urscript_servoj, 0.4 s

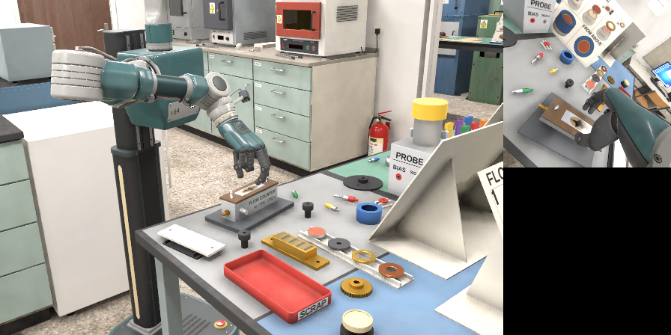R joints 115 55 -116 137 -123 75 -86, 444 -130 102, 0 0 -100, 100 -9 0, 46, tips 15 16 125, 24 77 125, 7 77 126, -10 40 66, -22 39 60. Torso joints 654. Base. Camera 1084 -1032 524, -54 77 -34, 82 57 -2
servoj([1.9984, 0.9582, -2.0284, 2.3952, -2.1462, 1.3149, -1.5097])
rq_move(133)
set_thumb([0.015, 0.016, 0.125])
set_index([0.024, 0.077, 0.125])
set_middle([0.007, 0.077, 0.126])
set_ring([-0.010, 0.040, 0.066])
set_little([-0.022, 0.039, 0.060])
set_torso([0.654])
set_base([0.000, 0.000, 0.0000])

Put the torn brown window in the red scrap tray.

servoj([1.9862, 0.9580, -2.0330, 2.3939, -2.1599, 1.3117, -1.5017])
rq_move(118)
set_thumb([0.015, 0.011, 0.125])
set_index([0.024, 0.082, 0.125])
set_middle([0.006, 0.082, 0.126])
set_little([-0.021, 0.039, 0.060])
